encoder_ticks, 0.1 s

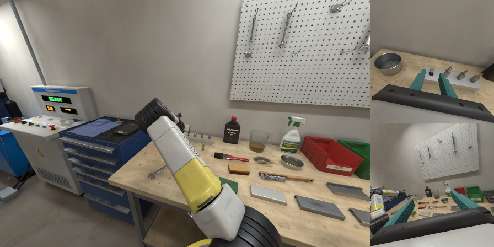R joints -67 -38 -82 102 41 78 86, 454 -268 439, 34 94 -7, 94 -34 -2, 110. L joints 113 46 53 84 -1 11 132, 321 891 108, 59 55 -59, 68 -74 -1, 40. Camera -96 83 540, 42 83 -37, 89 -45 0
1285,1621,1114,3207,2512,2941,3024,110,3337,2570,2655,3005,2031,2174,3549,40

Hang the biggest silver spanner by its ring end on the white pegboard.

1284,1621,1113,3207,2512,2940,3024,110,3341,2568,2659,3007,2033,2180,3548,40
